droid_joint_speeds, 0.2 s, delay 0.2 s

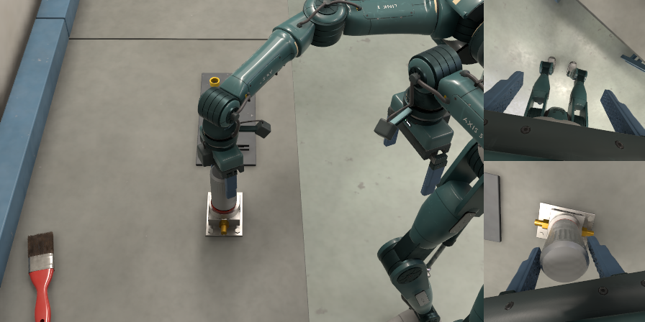R joints 93 21 -102 49 -81 85 26, 615 -197 119, -2 0 -100, -4 100 0, 64. L joints 118 25 -88 104 118 -97 81, 368 49 323, 0 0 -100, 0 -100 0, 110. Torso joints 434. Camera 923 644 1191, -25 -61 -75, -92 38 0

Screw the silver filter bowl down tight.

[0.01, 0.01, -0.01, 0.03, 0.00, -0.01, -2.12, 0.42, 0.00, 0.00, 0.00, 0.00, 0.00, 0.00, 0.00, 0.00, -0.002]
